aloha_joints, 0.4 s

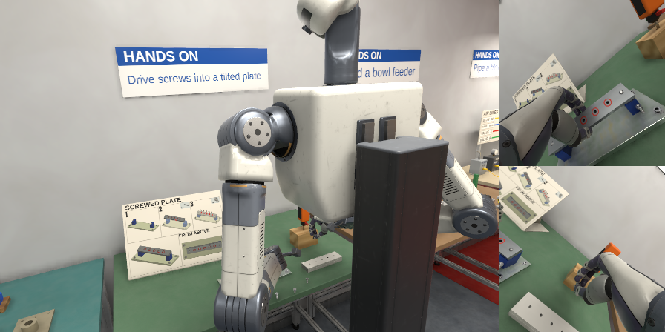R joints -29 29 -18 116 -29 -24 50, 390 -202 123, 42 6 -91, 90 14 42, 3, tips 15 38 124, 24 58 125, 7 55 125, -10 41 63, -21 40 57. L joints -16 13 -39 97 -64 -38 75, 407 67 67, 46 0 -89, -89 7 -45, 29, tips 15 -23 124, 21 -67 125, 5 -67 125, -10 -43 56, -22 -42 51. Torso joints 930. Base. Camera -455 463 701, 88 -40 -26, -43 -90 -5
[-0.276, 0.228, -0.679, 1.699, -1.126, -0.662, 1.313, 0.31, 0.015, -0.023, 0.124, 0.021, -0.067, 0.125, 0.005, -0.067, 0.125, -0.010, -0.043, 0.056, -0.022, -0.042, 0.051, -0.505, 0.504, -0.317, 2.023, -0.501, -0.424, 0.869, 0.04, 0.015, 0.038, 0.124, 0.024, 0.058, 0.125, 0.007, 0.055, 0.125, -0.010, 0.041, 0.063, -0.021, 0.040, 0.057, 0.930, 0.000, 0.000, 0.000]

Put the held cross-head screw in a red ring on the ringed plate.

[-0.270, 0.225, -0.677, 1.688, -1.127, -0.657, 1.317, 0.15, 0.017, -0.068, 0.104, 0.020, -0.042, 0.116, 0.005, -0.048, 0.116, -0.010, -0.044, 0.056, -0.021, -0.042, 0.051, -0.503, 0.505, -0.317, 2.022, -0.500, -0.424, 0.869, 0.00, 0.015, 0.041, 0.123, 0.023, 0.056, 0.125, 0.007, 0.054, 0.125, -0.010, 0.041, 0.063, -0.021, 0.039, 0.057, 0.931, 0.000, 0.000, 0.000]
